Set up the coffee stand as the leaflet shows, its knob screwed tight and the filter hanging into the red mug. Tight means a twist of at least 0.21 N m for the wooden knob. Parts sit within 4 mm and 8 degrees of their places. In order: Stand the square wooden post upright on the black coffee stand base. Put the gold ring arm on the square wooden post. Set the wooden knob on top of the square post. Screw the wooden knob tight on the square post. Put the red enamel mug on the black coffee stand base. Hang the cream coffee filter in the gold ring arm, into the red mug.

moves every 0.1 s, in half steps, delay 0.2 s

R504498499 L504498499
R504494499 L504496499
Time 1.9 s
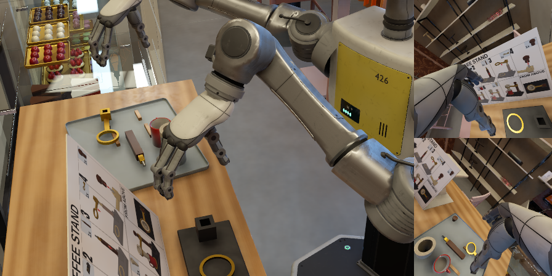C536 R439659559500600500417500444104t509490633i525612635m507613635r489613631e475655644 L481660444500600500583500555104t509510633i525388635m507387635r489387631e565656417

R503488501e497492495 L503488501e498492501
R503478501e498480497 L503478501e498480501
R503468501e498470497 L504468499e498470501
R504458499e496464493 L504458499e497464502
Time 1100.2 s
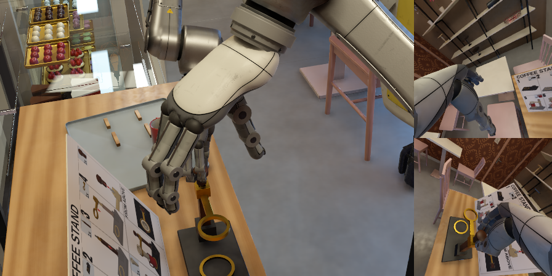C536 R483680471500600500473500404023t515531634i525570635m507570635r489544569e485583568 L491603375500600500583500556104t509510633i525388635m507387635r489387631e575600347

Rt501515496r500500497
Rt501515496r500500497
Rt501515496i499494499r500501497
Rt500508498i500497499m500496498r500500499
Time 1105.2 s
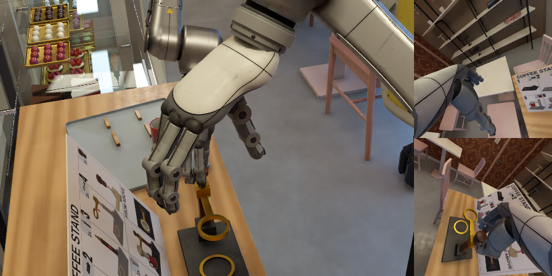C536 R483680471500600500473500404031t515527634i526574635m507574635r489544571e485583568 L491603374500600500583500556104t509510633i525388635m507387635r489387631e575600347

Ri500497500m500496500
Rt500503500i500497500
Rt500499500i500501500m501500500
Rt500506499i500499500m500497499r500500499
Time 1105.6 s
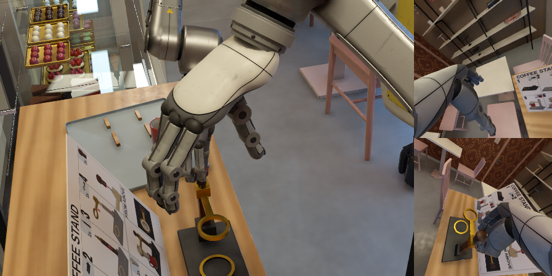C536 R483680471500600500473500404026t515529634i526571635m507571635r489544571e485583568 L491603375500600500583500556104t509510633i525388635m507387635r489387631e575600347

Rt501513497i499496499m500494498r500500497
Rt501516496i499493498m499492497
Rt501515496r500500497
Rt501515496i499493499m499491497r500500497
Rt501515496i499494499r500500497
Rt501515496m500492497r500500497
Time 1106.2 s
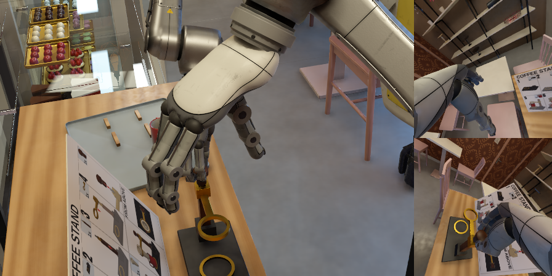C536 R483680471500600500473500404022t515531634i525569635m506570635r489544567e485583568 L491603375500600500583500556104t509510633i525388635m507387635r489387631e575600347

Rt501515496r500501497
Rt500508498i500497499m500496499r500500499
Rt500501500i501500500m499500500r500500502
Rt500499500i500501500m500501500
hold
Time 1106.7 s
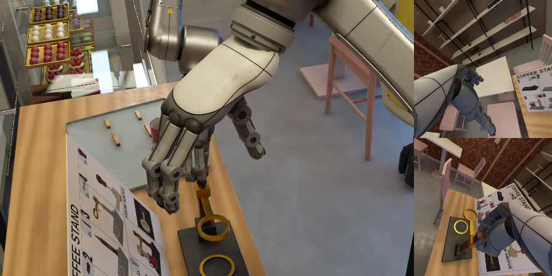C536 R483680471500600500473500404023t515531634i525569635m506569635r489544564e485583568 L491603375500600500583500556104t509510633i525388635m507387635r489387631e575600347

Rt500499500i499501500m500501500
Ri500502500m500501500
Rt499496500i500504500m500505500
Ri500504500m500504500
Ri500503500m500504500
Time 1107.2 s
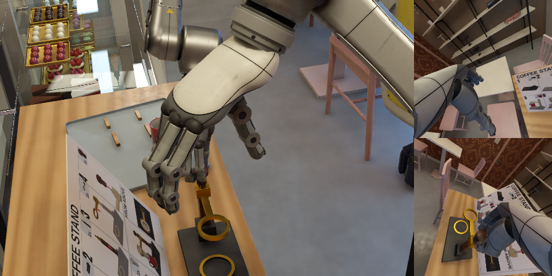C536 R483680471500600500473500404028t515528634i525572635m506572635r489544566e485583568 L491603374500600500583500556104t509510633i525388635m507387635r489387631e575600347

Rt500499500i500502500r500500503
Rr500499504
Ri500501500m501501500
Rr500500502
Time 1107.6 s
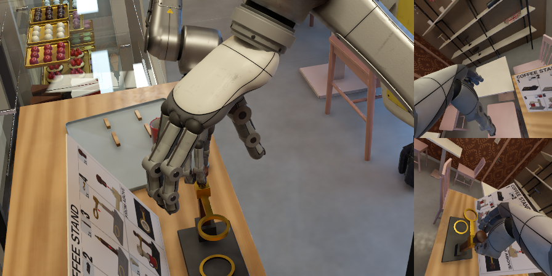C536 R483680471500600500473500404035t514525634i525575635m506576635r489544568e485583568 L491603374500600500583500556104t509510633i525388635m507387635r489387631e575600347

hold
Rt501503500i500497500m500496500r500500501
Rt501505500i500496500m500495500r500500501
Rm500495500
Rt501504500i500496500m500495500
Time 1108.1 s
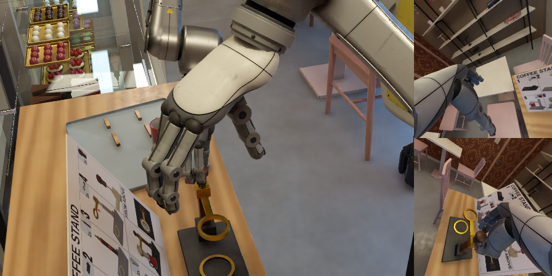C536 R483680471500600500473500404030t515527634i525574635m507574635r489543571e485583568 L491603374500600500583500556104t509510633i525388635m507387635r489387631e575600347

Rt500499500i500499500m500499500
Rt500508498i500497499m500496498r500500499
Rt501515496i499495498m500493497r500500497
Rt501510498i500497499m500496498
Rt500511497i500497499m499495498r500500497
Rt501513497i500496499m499494498r500500497
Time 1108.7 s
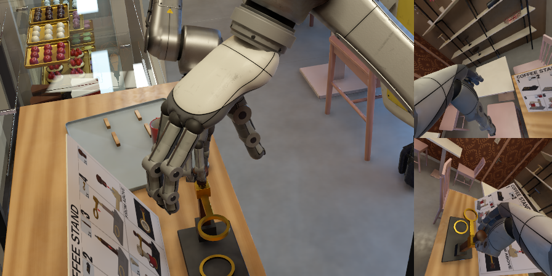C536 R483680471500600500473500404023t515531634i525570634m507570635r489543569e485583568 L491603375500600500583500556104t509510633i525388635m507387635r489387631e575600347

Rt501514496i499495499r500500497
Rt501515496i499493499m500492498r500500497
Rt501515496r500501497
Rt500507498i500497499m500496499r500500499
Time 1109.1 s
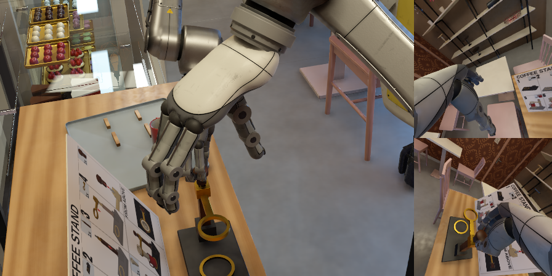C536 R483680471500600500473500404023t515531634i526570634m506570635r489543566e485583568 L491603375500600500583500556104t509510633i525388635m507387635r489387631e575600347

Rt500501500i500501500m500501500r500500502
Rt500499500
Ri500502500m500501500
Rm500501500
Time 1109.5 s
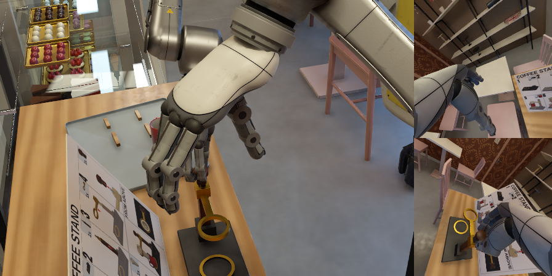C536 R483680471500600500473500404024t515530634i526570635m506570635r489544565e485583568 L491603374500600500583500556104t509510633i525388635m507387635r489387631e575600347

Rt500499500i500502500m500502500
Rt500497500i500503500m500504500
Ri500502500
hold
Rt500499500i500502500m500502500r500500502
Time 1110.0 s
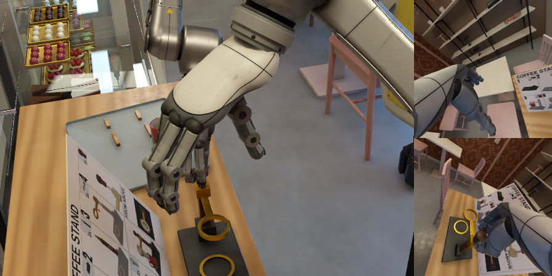C536 R483680471500600500473500404031t515527634i526574635m506574635r489544566e485583568 L491603374500600500583500556104t509510633i525388635m507387635r489387631e575600347

Rt500499500r500500504
hold
Rt500499500i500501500r500500503
hold
Rt500503501i500498501m500496500
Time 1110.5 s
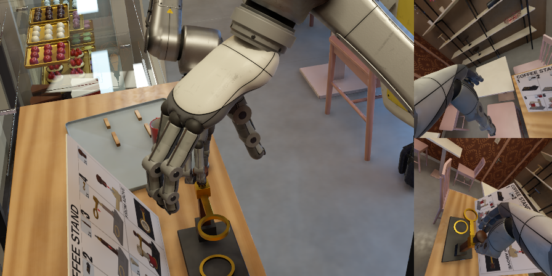C536 R483680471500600500473500404034t514526634i526576635m506576635r489544571e485583568 L491603375500600500583500556104t509510633i525388635m507387635r489387631e575600347

Rt501504501i500497501m500495500
Rt501505500i500496500m500495500
Rt501505500i500494500m500495500
Rt501507498i500496499m500498499
Rt501515496i499493498m500494497r500500497
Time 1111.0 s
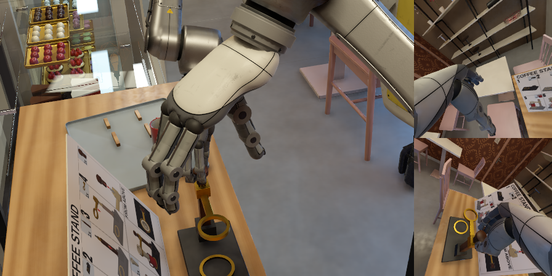C536 R483680471500600500473500404027t515529635i526572636m506571635r489544571e485583568 L491603375500600500583500556104t509510633i525388635m507387635r489387631e575600347

Rt502519494i499493497m500492496
Rt501517495m500493497r500500497
Rt501517495i499493498m500492497r500500497
Rt501518495i499492498r500500497
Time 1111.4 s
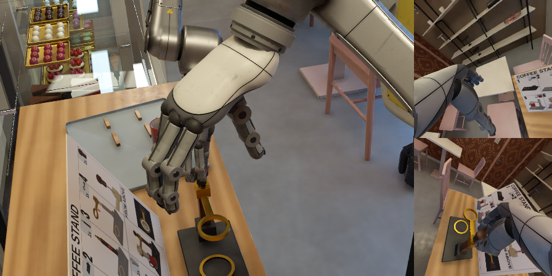C536 R483680471500600500473500404022t515532634i526569635m507570635r489544569e485583568 L491603375500600500583500556104t509510633i525388635m507387635r489387631e575600347

Rt501518494r500500497
Rt501518495r500501497
Rt501517495i498493498r500501497
Rt500509498i499496499m500496499r500500499
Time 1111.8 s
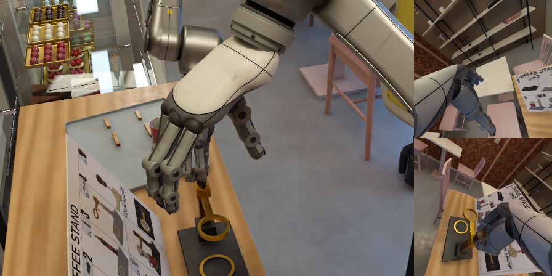C536 R483680471500600500473500404022t516532634i526569635m507570635r489544565e485583568 L491603375500600500583500556104t509510633i525388635m507387635r489387631e575600347

Rt500499500i501500500m500499500r500499502
Ri501500500m500501500
Ri500501500
Rt500500499i499502500m500501500
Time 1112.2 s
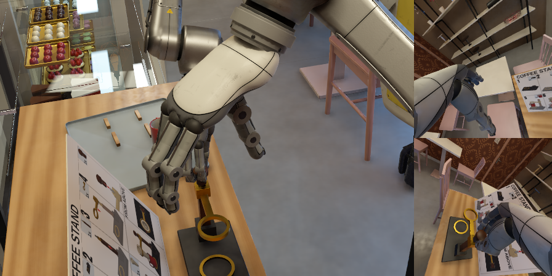C536 R483680471500600500473500404024t515530634i526570635m507570635r489544564e485583568 L491603375500600500583500556104t509510633i525388635m507387635r489387631e575600347

Rm500502500
Rt499496500i500504500m500505500
hold
Rm500502500
Ri500502500r500500503
Rm500501500r500500504
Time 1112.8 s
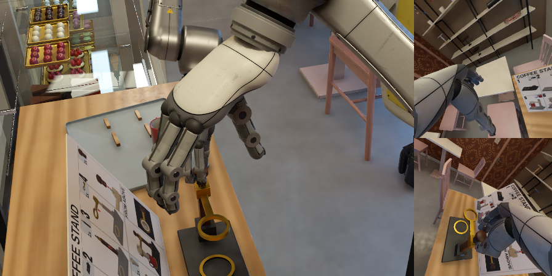C536 R483680471500600500473500404033t515526634i526574635m507576635r489544565e485583568 L491603374500600500583500556104t509510633i525388635m507387635r489387631e575600347

Rm500501500r500500505
Ri500501500
hold
Rt501504500i500498500m500497500r500500501
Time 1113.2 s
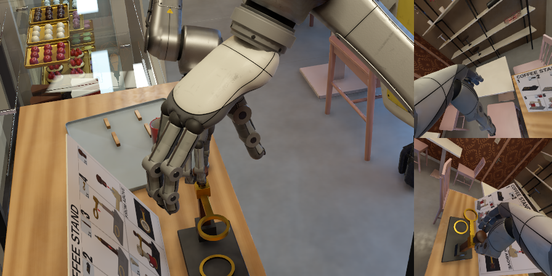C536 R483680471500600500473500404035t514525634i526576635m507577635r489543570e485583568 L491603374500600500583500556104t509510633i525388635m507387635r489387631e575600347

Rt501505500i499496500m500496500
Rt501505500m500496500
Rt501504500i500496500m500496500
Rt500499500i500496500m500496500
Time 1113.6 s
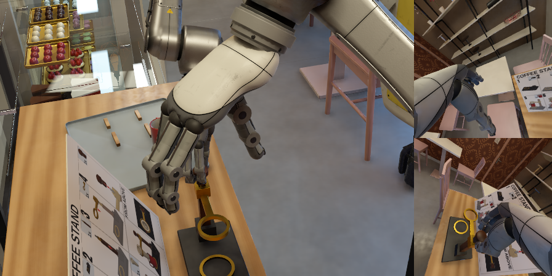C536 R483680471500600500473500404028t515529634i525573635m507573635r489543571e485583568 L491603375500600500583500556104t509510633i525388635m507387635r489387631e575600347

Rt500500499i500499500m500499500
Rt501509498i499498500m500497499r500500499
Rt502518496i499495499m500495498r500500497
Rt501512498i500498499m500497499
Rt501512497i500496498m500495498r500500497
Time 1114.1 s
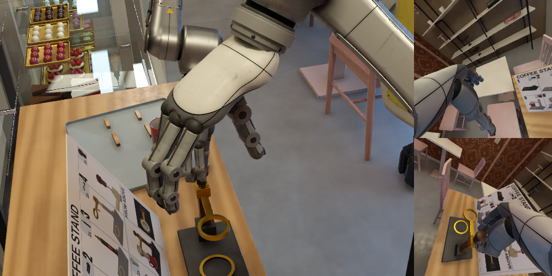C536 R483680471500600500473500404025t515529634i525570635m507571635r489543571e485583568 L491603374500600500583500556104t509510633i525388635m507387635r489387631e575600347

Rt501513496i499495498r500500497
Rt501514496i499494498m500493497r500500497
Rt501515496r500500497
Rt500507498i500497499m500497499r500500499
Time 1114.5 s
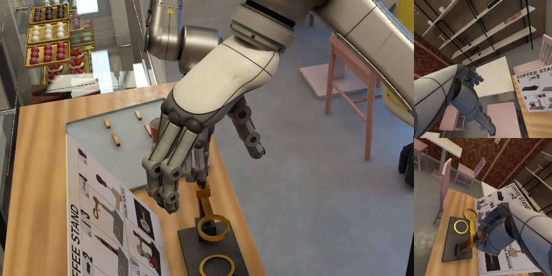C536 R483680471500600500473500404023t516532634i525570635m507571635r489543567e485583568 L491603375500600500583500556104t509510633i525388635m507387635r489387631e575600347

Rt500500501i500501500m500500501r500500502
Rt500499500m500501500
Ri500501500m500501500
Rt500500499i500501500m500502499
Rt500500499i500502500m500502500
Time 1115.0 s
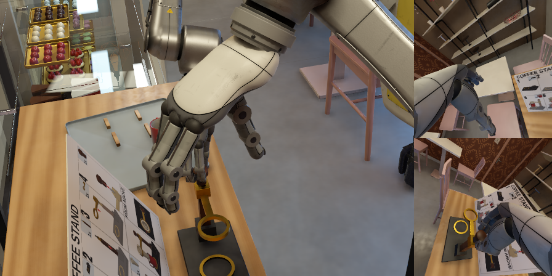C536 R483680471500600500473500404027t515529634i526572634m507573635r489543567e485583568 L491603374500600500583500556104t509510633i525388635m507387635r489387631e575600347

Rt500497500i500504500m500504500
Ri500502500
Rm500502500
Rt500498500i500501500r500500502
Ri500501501r500500503
Ri500502501r500500503
Rt500499500m500501500r500500502
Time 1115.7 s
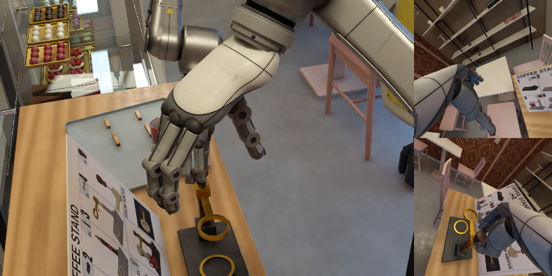C536 R483680471500600500473500404033t515526634i526575635m507576635r489543568e485583568 L491603374500600500583500556104t509510633i525388635m507387635r489387631e575600347

hold
Rt500503500i500496500m500497500r500500501
Rt501504500i500495500m500496500
Ri500495500m500496500
Rt501504500i500496500m500496500
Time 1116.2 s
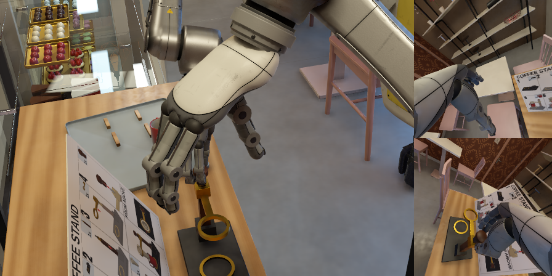C536 R483680471500600500473500404032t515527634i526574636m507575635r489543571e485583568 L491603374500600500583500556104t509510633i525388635m507387635r489387631e575600347

Ri500497500m500496500
Rt500499500i500499500m499500500
Rt500508498i499496499m500497499r500500499
Rt501518495i499492497m499493497r500500497
Rt502523493i499489496m500490496
Rt502522493r500500497
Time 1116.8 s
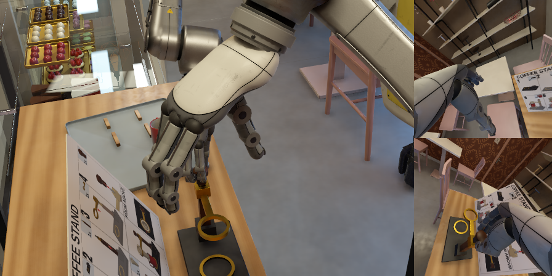C536 R483680471500600500473500404024t515530634i525569635m507571635r489543571e485583568 L491603374500600500583500556104t509510633i525388635m507387635r489387631e575600347

Rt502522493i498488497m500490497r500500497
Rt502522493r500500497
Rt502521493r500500497
Rt501520494i498490497m499491497r500501497
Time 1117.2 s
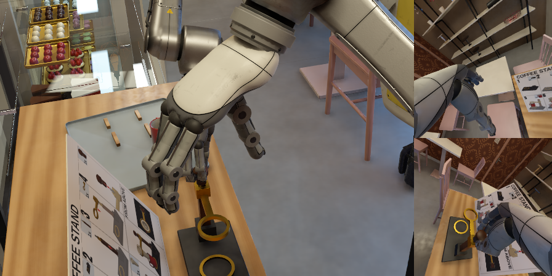C536 R483680471500600500473500404022t515532634i526568635m507570635r489543567e485583568 L491603375500600500583500556104t509510633i525388635m507387635r489387631e575600347

Rt501517495i499491497m500493497r500501497
Rt500509498i499496499m500496499r500500499
Rt500501500i500499500m501500500r500499502
Rt500499500i500501500
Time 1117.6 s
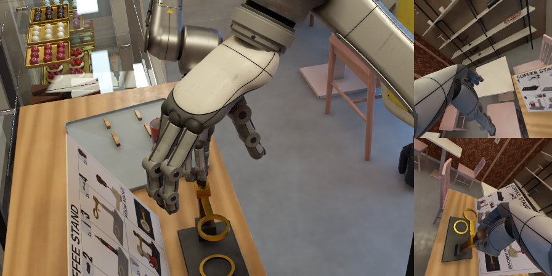C536 R483680471500600500473500404023t515531634i526568635m507570635r489544563e485583568 L491603374500600500583500556104t509510633i525388635m507387635r489387631e575600347

Rm500501500
Ri500501500m500501500
Rt500500499i500501500m500502500
Rt499496500i500506500m500505500
Rt499494500i500507500m500506500r500500503
Rt499495500m500504500r500500504
Rt500499500i500502500r500500505
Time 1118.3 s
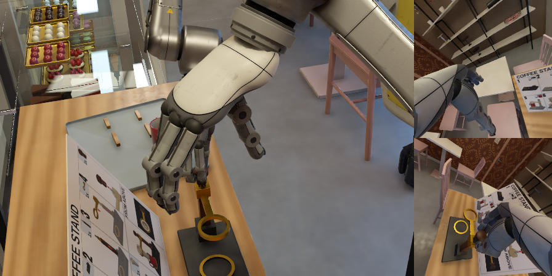C536 R483680471500600500473500404028t515528634i526571636m507573635r489543565e485583568 L491603375500600500583500556104t509510633i525388635m507387635r489387631e575600347

hold
hold
Rr500500501
hold
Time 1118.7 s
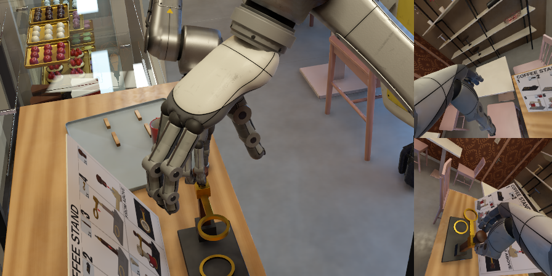C536 R483680471500600500473500404036t514525634i526577636m507577635r489543571e485583568 L491603375500600500583500556104t509510633i525388635m507387635r489387631e575600347

Rt500503500i500496500m500496500
Rt501504500i500494500m500495500
Ri500494500m500495500
Rt500503501i500495500m500495500
Rt500503501
Rt501504500
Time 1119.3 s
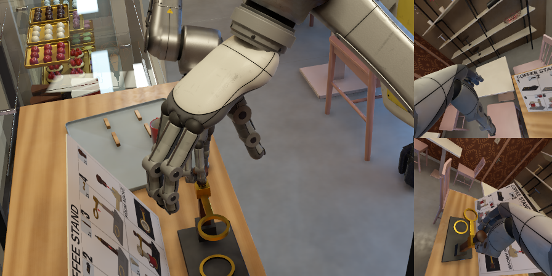C536 R483680471500600500473500404028t515528634i526571636m507572635r489543571e485583568 L491603374500600500583500556104t509510633i525388635m507387635r489387631e575600347

Rt500505498i499497499m500498499
Rt501512496i499493498m499494497r500500497
Rt501515496i499492498m499492497
Rt501514496r500500497
Rt501511497i499494498m500495498r500500497
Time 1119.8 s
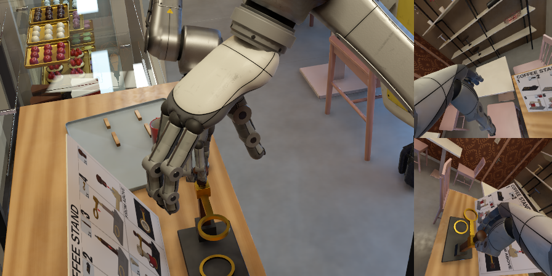C536 R483680471500600500473500404022t515530634i526568635m506569635r489543569e485583568 L491603374500600500583500556104t509510633i525388635m507387635r489387631e575600347

Rt500505499i499497499m500498499r500500499
Rt500499500i500501500m500501500r500500501
Rr500500502
Ri500501500m500501500
Rt500499500i500501500m500501500
Ri500501500m500501500
Rt499495500i500505500m500505500
Ri500507500m500505500r500500501
Rt499497500r500500502
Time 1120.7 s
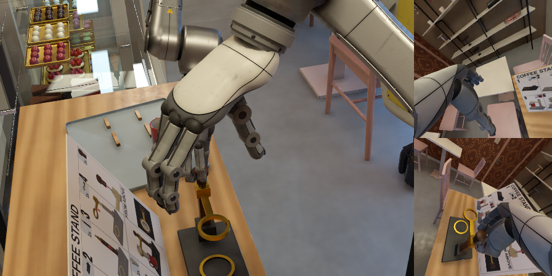C536 R483680471500600500473500404027t515528634i526570636m506571635r489543569e485583568 L491603374500600500583500556104t509510633i525388635m507387635r489387631e575600347

Rt500500501r500500502
Rt500501500
Ri499500500r500500501
hold
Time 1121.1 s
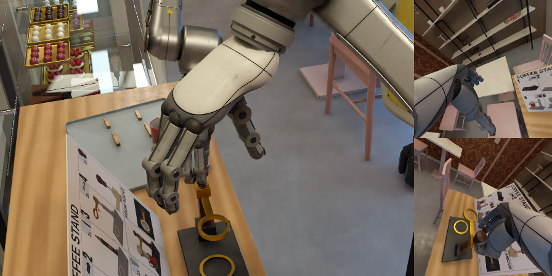C536 R483680471500600500473500404035t514525634i525577636m506576635r489543571e485583568 L491603374500600500583500556104t509510633i525388635m507387635r489387631e575600347

hold
Rt501503500i500496500m500497500
Rt501504500i500494500m500495500
Rt501504500
Rt501504500i500495500m501495500
hold
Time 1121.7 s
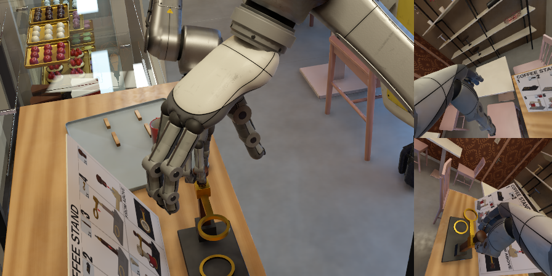C536 R483680471500600500473500404028t515528634i525572636m506572635r489543571e485583568 L491603374500600500583500556104t509510633i525388635m507387635r489387631e575600347

Rt500504499i500498499m500499499
Rt501513497i499494498m499495498r500501497
Rt502521494i499490497m499491496r500500497
Rt501518495i499491498m500492497r500500497
Rt501515496i499492498r500500497
Rt501514496m500493498r500500497
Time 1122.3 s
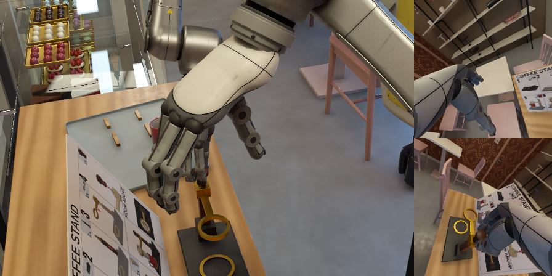C536 R483680471500600500473500404022t515531634i526569635m506569635r489544569e485583568 L491603375500600500583500556104t509510633i525388635m507387635r489387631e575600347

Rt501513497i499493498m500494498r500500497
Rt501512497i499494498r500501497
Rt500506499i499497499m500497499r500500499
Rt500501500i499500500m500500499r500500502
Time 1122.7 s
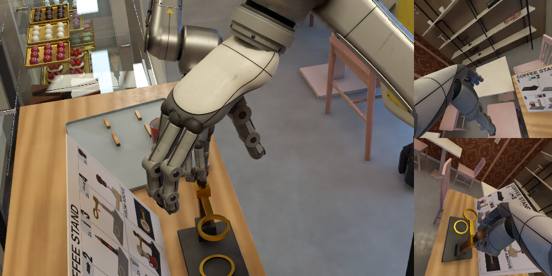C536 R483680471500600500473500404022t515531634i526569635m507569635r489544565e485583568 L491603375500600500583500556104t509510633i525388635m507387635r489387631e575600347

Rt500499500i500501500m500501500
hold
Ri500501500m500501500
Rt500499500i500501500m500501500
Rt499496500i500505500m500505500
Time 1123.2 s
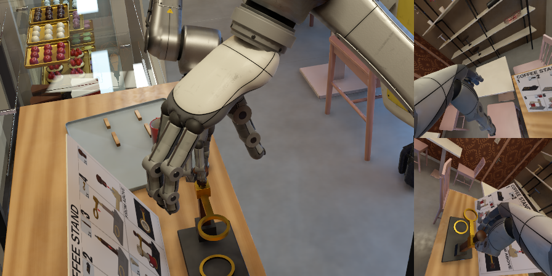C536 R483680471500600500473500404026t515529634i525571635m507571635r489544566e485583568 L491603374500600500583500556104t509510633i525388635m507387635r489387631e575600347

Rt499495499i500506500m500505500r500500502
Rt499496500r500500504
Rt500499500
Rr500500503
hold
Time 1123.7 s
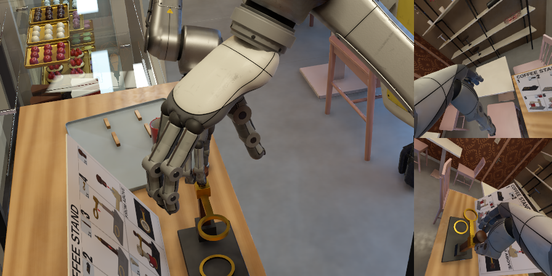C536 R483680471500600500473500404036t514524634i525576635m507576635r489544569e485583568 L491603374500600500583500556104t509510633i525388635m507387635r489387631e575600347

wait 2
Rt501504500i500497500m500497500
Rt501505500i500495500m500496500
Rt501505500i500495500m500496500
Rt501504500i500495500m500496500
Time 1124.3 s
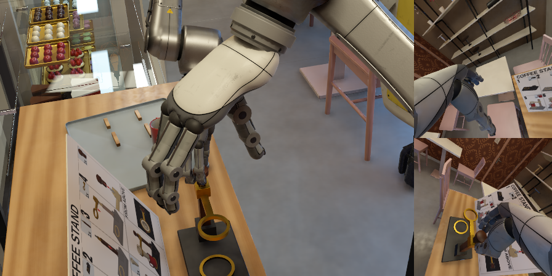C536 R483680471500600500473500404033t515526634i525575635m507575635r489544571e485583568 L491603374500600500583500556104t509510633i525388635m507387635r489387631e575600347

Rt500499500i500499500m500501500
Rt500506498i500498499m500498499r500500499
Rt501515496i499494498m500495498r500500497
Rt502523493i499490497m499490497
Rt502522493m499491497r500500497
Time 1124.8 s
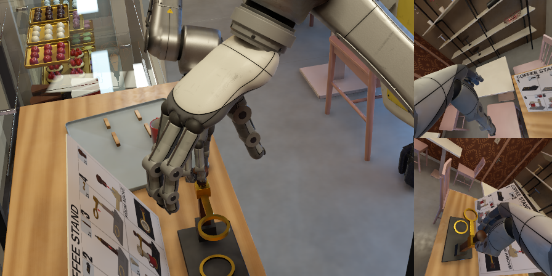C536 R483680471500600500473500404026t515529634i526571635m507572635r489544571e485583568 L491603375500600500583500556104t509510633i525388635m507387635r489387631e575600347

Rt502522493i498489497m500490497r500500497
Rt502522493i498489497r500500497
Rt502522493r500500497
Rt501521493r500501497
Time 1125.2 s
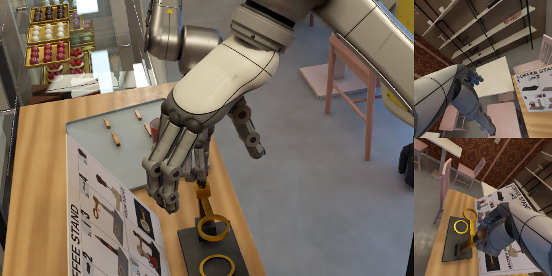C536 R483680471500600500473500404022t516532634i525569635m507570634r489544567e485583568 L491603375500600500583500556104t509510633i525388635m507387635r489387631e575600347

Rt501511497i499495498m500495498r500500499
Rt500501500i500501500m499500500r500500502
Rt500499500m500501500
Ri500501500m500501500
Rt500500499i500501500m501501500
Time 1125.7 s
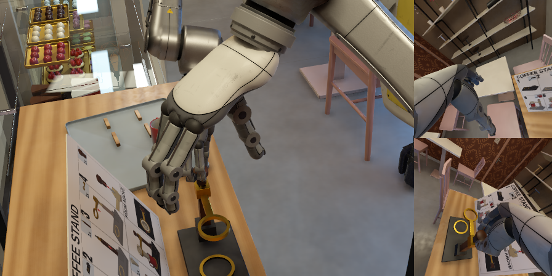C536 R483680471500600500473500404023t515531634i526570635m507570635r489544564e485583568 L491603375500600500583500556104t509510633i525388635m507387635r489387631e575600347

Rt500500499i500501500m500501500
Rt499497500i500504500m500505500
Rt499496500
Rm500503500
Ri500502500m500501500r500499502
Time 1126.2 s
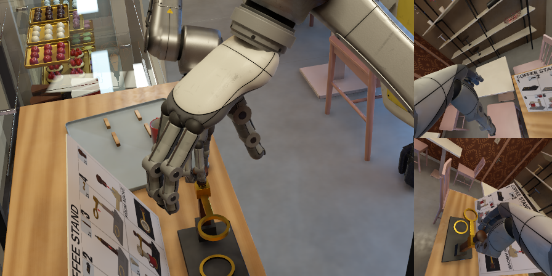C536 R483680471500600500473500404032t515527634i526574635m507575635r489544566e485583568 L491603374500600500583500556104t509510633i525388635m507387635r489387631e575600347

Rr500499503
Rm500501500r500500504
Ri500501500r500500503
hold
Rt500502501i500498501m500497501r500500501
